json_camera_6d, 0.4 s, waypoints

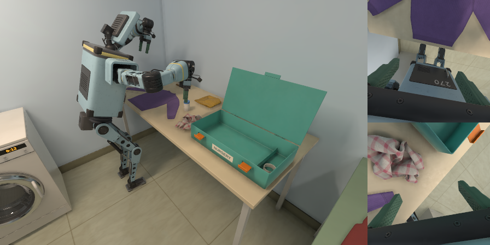R 9 -154 1190, -8 95 29, 7 29 -95, 110. L -336 -597 1504, -24 91 34, 61 42 -67, 110. Base. Camera 1547, -2 -84 -55
{"right": {"position": [0.009, -0.154, 1.190], "rotation": [0.995, 0.053, 0.085, 0.066, 0.293, -0.954], "gripper": 0.110}, "left": {"position": [-0.336, -0.597, 1.504], "rotation": [0.752, -0.045, 0.658, 0.612, 0.418, -0.671], "gripper": 0.110}, "base": [0.000, 0.000, 0.000]}

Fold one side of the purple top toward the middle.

{"right": {"position": [-0.067, -0.134, 1.299], "rotation": [1.000, 0.029, -0.001, -0.015, 0.455, -0.891], "gripper": 0.110}, "left": {"position": [-0.335, -0.598, 1.504], "rotation": [0.752, -0.045, 0.658, 0.612, 0.418, -0.671], "gripper": 0.110}, "base": [0.000, 0.000, 0.000]}
